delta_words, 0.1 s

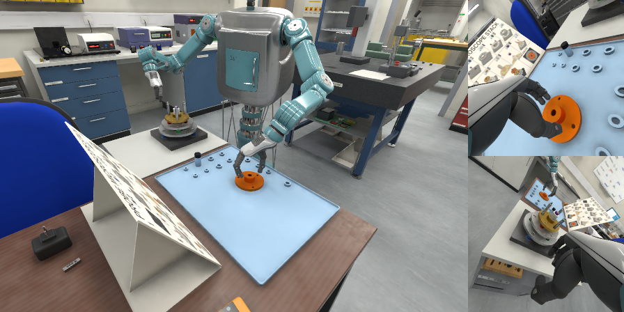R -354 400 1126, 1 100 0, 39 0 -92, 30, tips 16 16 107, 16 78 108, 6 44 74. L 69 462 641, 0 100 0, 95 0 30, 54, tips 15 -12 125, 24 -81 125, 6 -81 125. Base. Camera 514, 2 53 85, 100 -3 0

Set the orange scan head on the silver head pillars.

R right 0 open 1t500500500i500500500m500500500 L right 1 down 11 away 1 open 1t500500500i500500500m500500500
